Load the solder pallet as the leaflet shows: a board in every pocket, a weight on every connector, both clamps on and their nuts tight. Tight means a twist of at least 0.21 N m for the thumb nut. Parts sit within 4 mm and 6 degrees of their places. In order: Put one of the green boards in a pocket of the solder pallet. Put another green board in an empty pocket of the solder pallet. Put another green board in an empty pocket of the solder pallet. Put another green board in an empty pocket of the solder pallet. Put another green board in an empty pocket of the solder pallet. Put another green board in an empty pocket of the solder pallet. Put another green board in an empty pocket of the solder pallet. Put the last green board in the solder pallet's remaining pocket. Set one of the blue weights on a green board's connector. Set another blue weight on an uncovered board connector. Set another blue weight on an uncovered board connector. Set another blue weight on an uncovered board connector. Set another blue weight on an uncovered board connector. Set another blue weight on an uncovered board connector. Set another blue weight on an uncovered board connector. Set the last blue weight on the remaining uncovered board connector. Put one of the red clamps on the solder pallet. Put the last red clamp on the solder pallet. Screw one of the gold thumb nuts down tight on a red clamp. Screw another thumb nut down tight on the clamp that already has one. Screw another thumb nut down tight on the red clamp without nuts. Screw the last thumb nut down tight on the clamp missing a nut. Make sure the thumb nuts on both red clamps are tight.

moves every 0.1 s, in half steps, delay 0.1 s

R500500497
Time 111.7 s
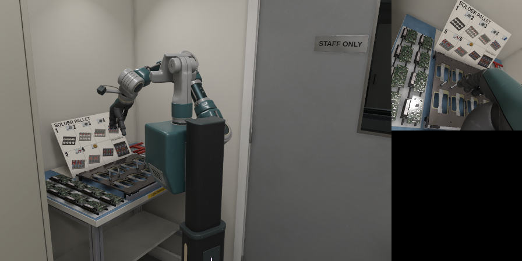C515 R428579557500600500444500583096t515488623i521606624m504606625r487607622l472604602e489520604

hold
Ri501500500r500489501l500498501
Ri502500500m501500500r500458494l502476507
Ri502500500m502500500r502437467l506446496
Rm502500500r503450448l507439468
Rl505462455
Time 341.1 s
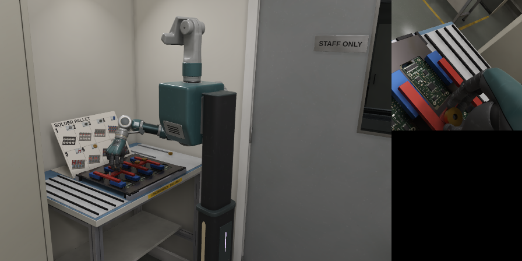C515 R409643623499600500465500406020t514526624i524560626m506563625r490543555l478541551e495610651

R496502498500614500500t500506499i500498499m500497499r500500501l500500501
R496500498500614500500t501505499i500499499m500498499r500499502l500500502e550550453
R496500498501614502500r500499503l501499503
R496500498501612502500r500499503
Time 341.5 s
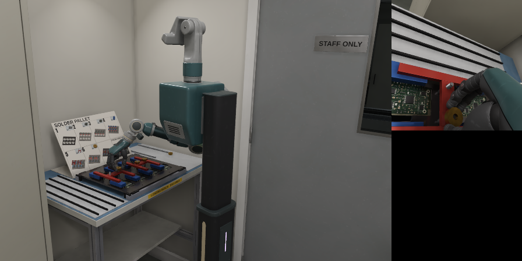C515 R409644623500600499408500460021t513526624i524560625m506564626r490543557l478541552e508619645

R497500500501594502500t502509498i499497500m500496499e496532442
R497500500501572502500t502512497i499496499m500494498r500500499l500501499e488514469
R499500498502540499500t503513497i499495499r500501498
R499500498502514499500t502511497i499496498r500501498l500501498
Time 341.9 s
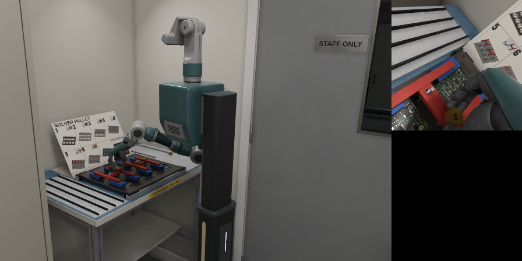C515 R408644623499600498404499528020t514526624i524560626m506563625r490542559l479541554e509626634

Rt502510498i499497499m500495498r500501498
Rt502510498
Rt501507499i499498500m500497499
R498500497501500502500t500503500i500499500m500499500r500500501
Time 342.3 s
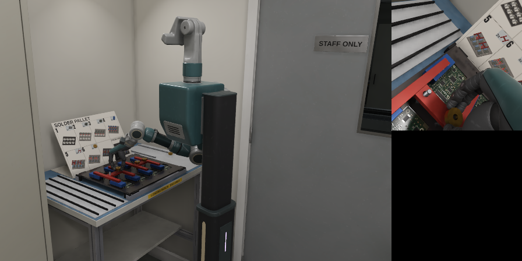C515 R408644623499600499406500533020t514526624i524560625m506563625r490543557l478542552e508627633

R496498498502500506500t500499500i500500499m500501500
R494498502503500508500i500501500
R491498501504500509500t500500499i500503500m500502500
R481498491503500508500t500500499i500504500m500503500
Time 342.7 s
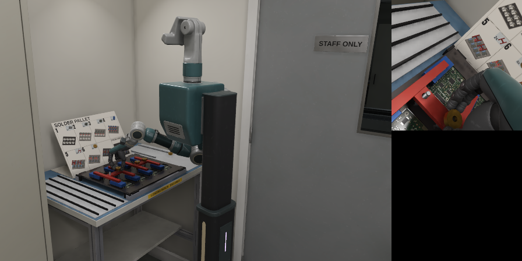C515 R407644624496600500406496533025t514522625i524560625m506563625r490543557l478542552e509627633

R472500481t500499499i500508500m500507500r500499501l500499501
R462500488t502501499i500510500m500507500r500498504
R459500504t503504500r499500504l500498505
R470498524t502507500r499500504l500500504
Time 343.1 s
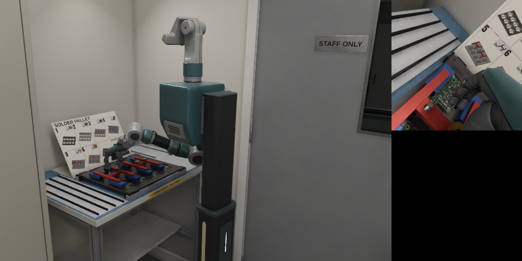C515 R402644622493600501406493533041t514513624i524568625m506570625r490542559l478541552e505627631

R487498536t500508500m500501500r500500503l500499503
R508500536t497507499r500500502l500500502
R528502529t494503499r500500502e529490534
R540502511t493498500l501500502e536494531
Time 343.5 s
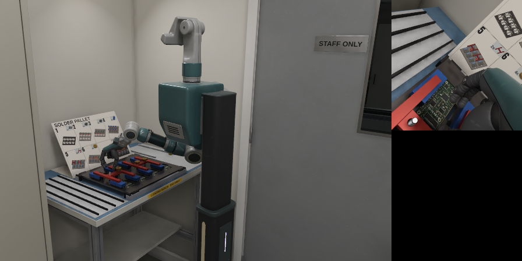C515 R398643627492600501406493533033t521524624i524572625m506572625r490542563l478540557e503625633

R543502494t492492501r500499501
R534504471t495488502r500499501
R517504458t499484503l500500501
R493504456t504486502r500499501e487500495
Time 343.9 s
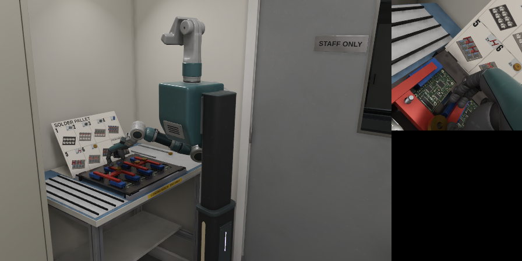C515 R405643628492600501406492534029t509528622i524572625m506572625r490541565l479539559e510625637

R475502464t507492501e472494498
R464500487t507498500
R463500507t505502500
R475500523t502505500
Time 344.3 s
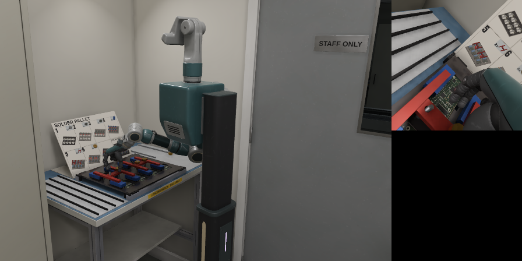C515 R402644622493600501406493533045t514512625i524572625m506572625r490540566l478539559e505625635

R489498532t499508500
R510498535t496507500
R528500532t492507500
R540502516
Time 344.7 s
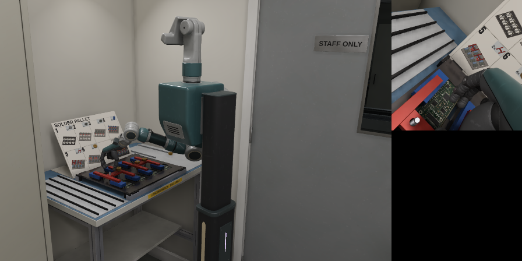C515 R398643627492600501406493533037t524520624i524572625m506572625r490540566l478539559e503623637

R545504495t488494500
R536506475t491487501
R522506458t495482502
R498504455t501483502
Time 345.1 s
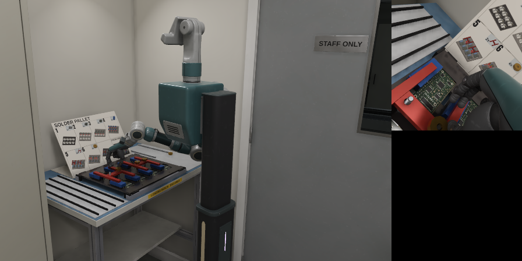C515 R405643628492600501406492534027t509530622i524572625m506572625r490540566l478539559e509624638

R476502463t506489501
R464502484t508496501
R462502505t507501501
R473500524t504505500
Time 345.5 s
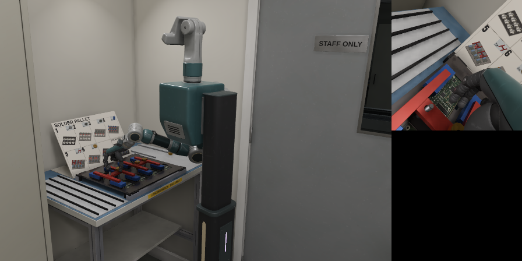C515 R402644622493600501406493533047t512510624i524572625m506572625r490540566l478539559e505625634

R489498532t502509500
R508500536t497511500
R526500533t493511500
R540502518t488507500
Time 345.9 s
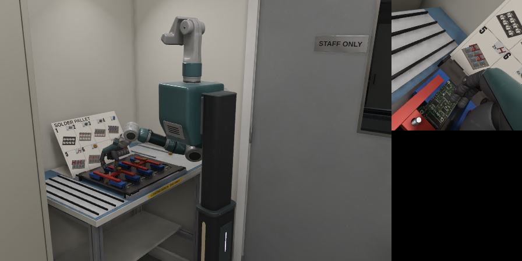C515 R398644626492600501406493533042t527515625i524572625m506572625r490540566l478539559e503624636

R547504501t486498500e539502514
R539506479t486489501
R527506466t488480503
R517504466t494475504
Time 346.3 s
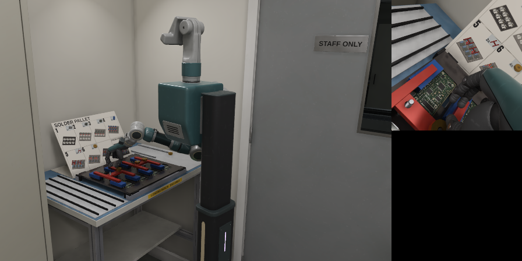C515 R404643628492600502406492534019t513538620i524572625m506572625r490540566l478539559e509624638

Rt500472504
Rt507477502
R498504494t509493501
R498502497t507507501
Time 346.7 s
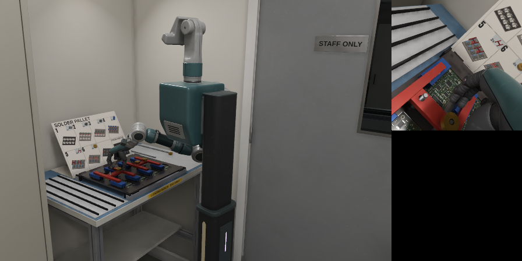C515 R406644624493600501406492533046t507511624i524572625m506572625r490540566l478539559e510625637

R489500488t505512500
R477498477
R466498487t501507499
R462500505t501508499
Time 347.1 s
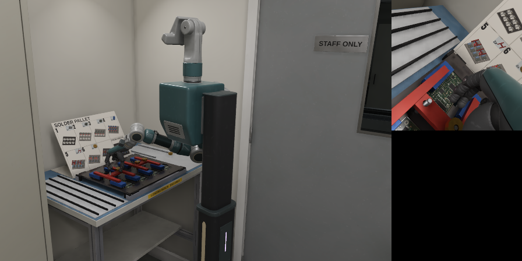C515 R404644622493600501406493533042t514515625i524572625m506572625r490540566l478539559e507625635

R473500524t500506500
R489500532t498506500
R510500532
R528500526t497500500
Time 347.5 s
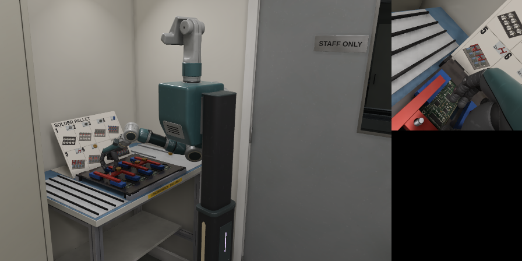C515 R398644625493600501406493533033t518524624i524572625m506572625r490540566l478539559e503624636

R537500508t497497500
R540502491t497493501
R531504471t498489502
R516504457t501486502
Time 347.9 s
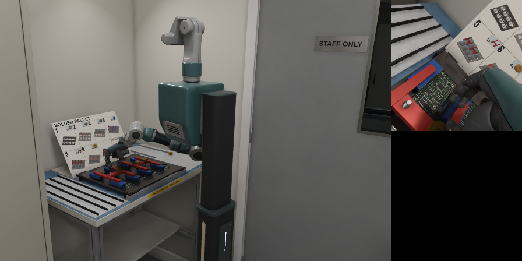C515 R404644629492600501406492534025t512532622i524572625m506572625r490540566l478539559e509624638

R494504453t505487502
R476502458t510492501
R465500481t511500501
R461500503t508505500
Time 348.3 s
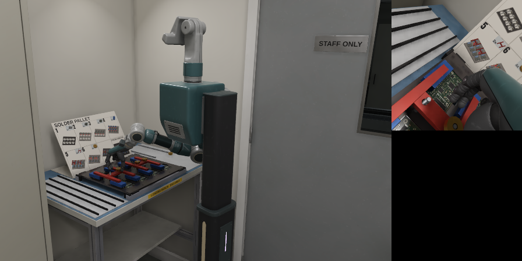C515 R404644622493600501406493533044t511513625i524572625m506572625r490540566l478539559e507626635

R473500524t501506500
R489500532t498506499
R510500532t496505499
R527500528t493503499e527496525
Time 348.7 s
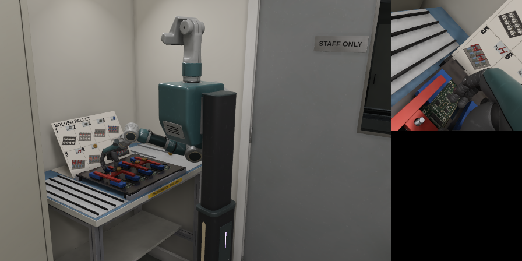C515 R398644625493600501406493533037t521520625i524572625m506572625r490540566l478539559e503624635

R540502511t492498500
R543502492t492493501
R534504471t495489502
R518504456t499486503
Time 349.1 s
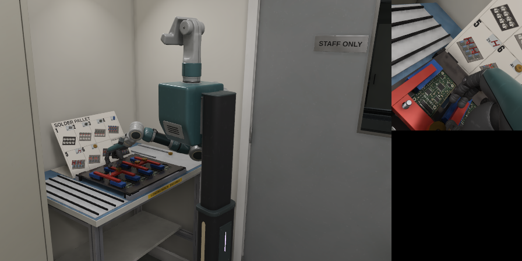C515 R404644629492600501406492534026t512531622i524572625m506572625r490540566l478539559e509624639

R495504455t503487502
R475502461t508493502
R462500481t510499501
R460500502t509505500
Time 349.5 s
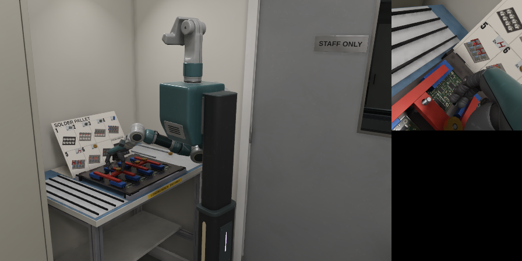C515 R404645622493600501406493533045t508512625i524572625m506572625r490540566l478539559e507625635

R472500522t505508500
R488500535t502510499
R510500535t499508499
R528500529501492502500t495506499
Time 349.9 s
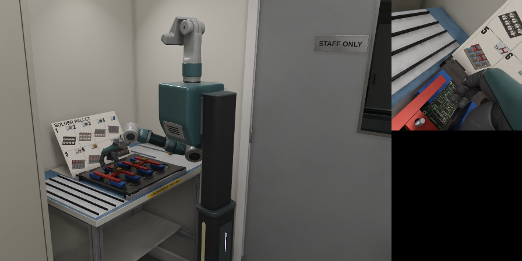C515 R398644625493600501406493533039t522518625i524572625m506572625r490540566l478539559e502624636

R536502509500454500500t493501500
R540504487502414499500t491495501
R542504470502394499500t492489502
R545506463500388497500t495483503
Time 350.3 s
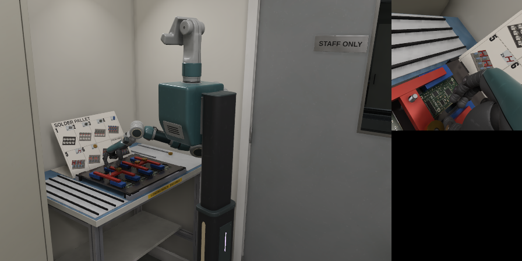C515 R403644628492600500400492502021t517536621i524572625m506572625r490540566l478539559e510620646

R532506470503386490500t500478504
R511500485506386488500t504486502e430444532
R499498496504386492500t503497501e414454510
R499498496500394497500t503504500
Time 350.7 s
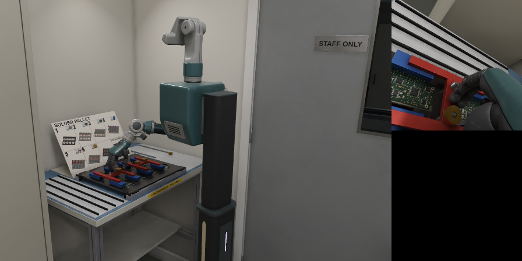C515 R409644624498600500431499428041t512516625i524572625m506572625r490540566l478539559e504607658

R502496496497434500500t502506499
R502496496499476498500
hold
R502500496500500500500
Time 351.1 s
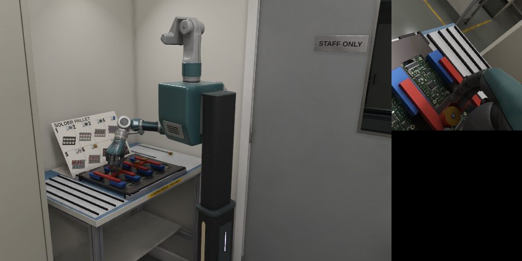C515 R409644623500600499475499403036t514521624i524572625m506572625r490540566l478539559e493602658

hold
Rt500502500i500498500m500497500
Rt500507500i500492500m500491500
Rt500511500i500489500m500488500
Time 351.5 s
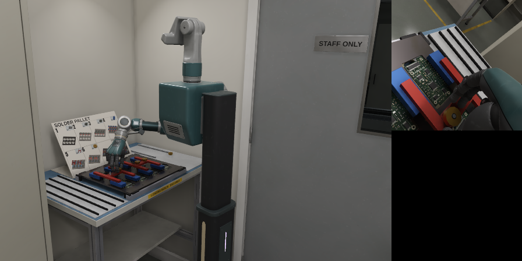C515 R409644623499600499475499403035t515521624i524572625m506572625r490540566l478539559e493602657

Rt500511500i500490500m500494500
Rt500498500i500495500m500495500
Rt501507498i499497499m500495498
Rt503521493i498491496m499489495r500500498l501500498
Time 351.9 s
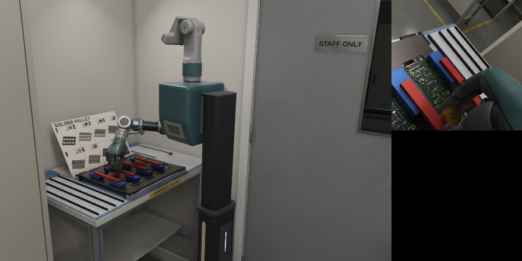C515 R409644623499600499475499403022t514526625i524563626m506563626r490540566l478539559e493602657

Rt504534487i498486494m499485492r500500497
R500500497500504500500t504536485i498485494m499484492r500500497l501500497
R500500497500524500500i497484494r500500497
R500500497502550499500r500500497l501500498
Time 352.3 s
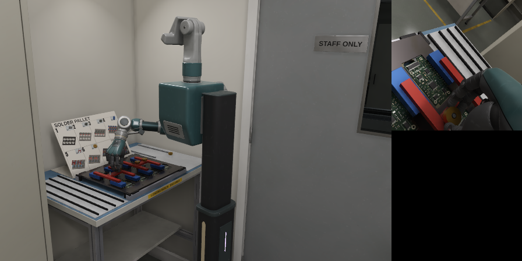C515 R409644623500600499474499404018t514528624i524562625m506561625r490540563l479540557e493602657

R500500497502572499500t506534486m500484492r500500497l500500498
R499500498501584502500t509534486m500483492r500500497l500500498
R499502498501588502500
R499502498500588500500t511534486r500501497l500501498
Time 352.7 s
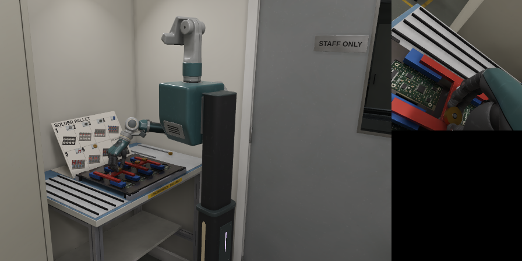C515 R409644623500600500432500427018t509529624i523561625m507562625r490540560l479540554e504607658

R499502498500586500500
R500502500500582500500t515534486m498481491l500501498
R500502500500572500500
R501504502502564499500t518534486m498480490r500501499l500501499
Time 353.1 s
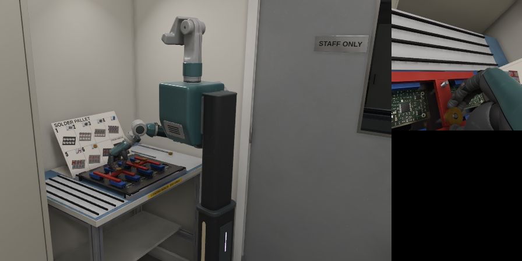C515 R409645623499600499402499480017t506529623i523559624m507563626r490541557l478541552e511614653

R501504504502554499500i498489496m498479490
R499502506502544499500
R501502504502526499500t514534485m496477489r499502499
R502502506502512499500
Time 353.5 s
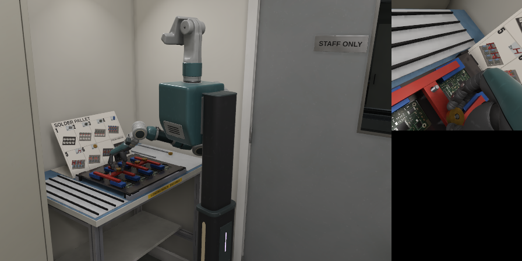C515 R409645622499600498402499519016t510529624i523557624m509564626r490542556l478542551e510620645

Rt515533486i498491496
hold
Rt512524492i498494498m494481492
R502504503t504509498i499498499m497494498
Rt500499500i500501500m501500500
Rt500499500i500501500m501501500
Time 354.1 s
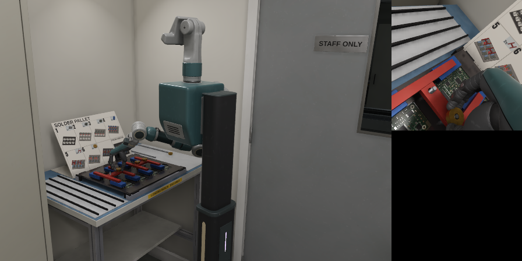C515 R409645623498600498403499523017t510529624i524557624m510565626r489543556l478542551e510621644

Rt501498500i500502500m501501500
R502502503t501498500i499502500m500501500
R502498503t501495500i500506500m500504499r500499501l500499501
R501490502t503491500i499514500m498510498r500500503l500500503
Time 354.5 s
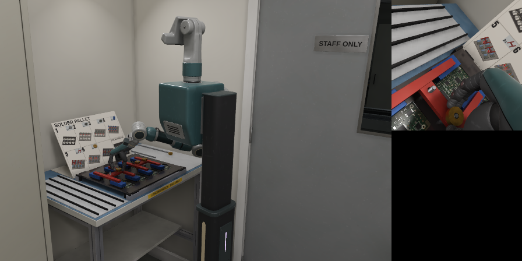C515 R409645623499600498403499524023t510526624i524561624m512567626r489543556l478542551e510621644

R502476503t503493500i500516500m498509499r500499505l501498505
R506456505502500499500t503496500i499511500m496505500r501497505l501499503
R511444519502502499500i500503501m497500501r500498505l501498504
R523454543500506500500m497499501r500499505
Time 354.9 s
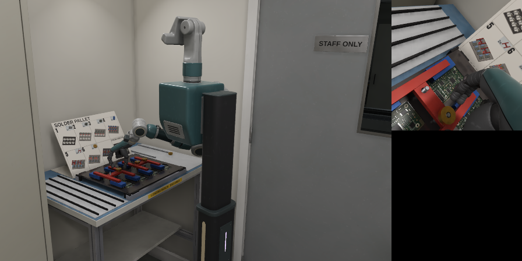C515 R410640625499600499403499525043t513518624i524577625m510577625r490541561l478540555e509620645

R536472568500510500500t501500500i500498500m498499500l501499503
R546494585502514499500
R550508592502516499500i500499500l500500501
R550514595501516502500
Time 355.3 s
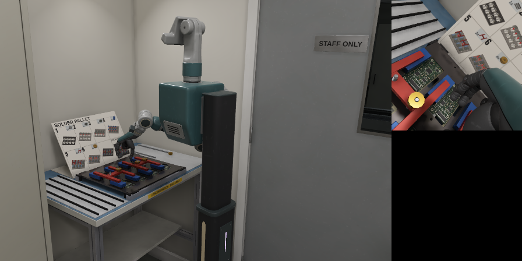C515 R417633639499600500405499532042t515518624i524575625m506576625r490540566l479539559e516616651

R549516593501518502500
R549516593501518502500e565476523
R550516595501518502500
R550514595503518500500
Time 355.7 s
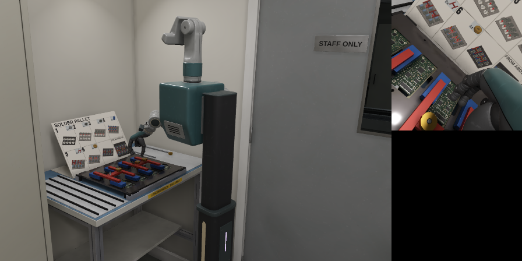C515 R427637660498600500410498544042t515518624i524575625m506575625r490540566l478539559e531613656

R550516595503518500500
R550514595501516502500
R550516595501516502500
R550514595501518502500
